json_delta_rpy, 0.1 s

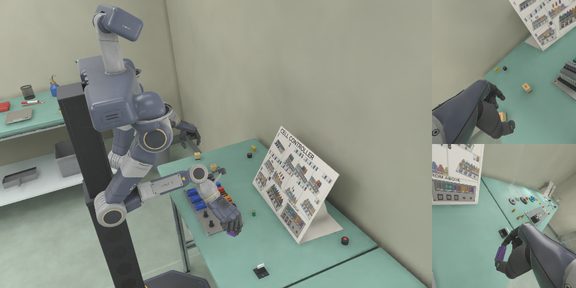R 268 -278 106, 0 -1 -100, 50 -87 1, 16, tips 15 25 124, 16 68 125, 6 45 62, -10 42 56, -22 42 51. L 329 321 142, 0 0 -100, -100 8 0, 32, tips 15 -14 124, 15 -79 126, 6 -43 74, -10 -40 66, -22 -39 59. Base. Camera -68 -1171 986, 29 82 -49, 92 -38 -9

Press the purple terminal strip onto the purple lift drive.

{"right": {"position": {"x": 7.6, "y": 18.4, "z": 4.0}, "rotation": {"roll": 0.1, "pitch": 0.2, "yaw": 7.2}, "grip": 0.01}, "left": {"grip": 0.34}}
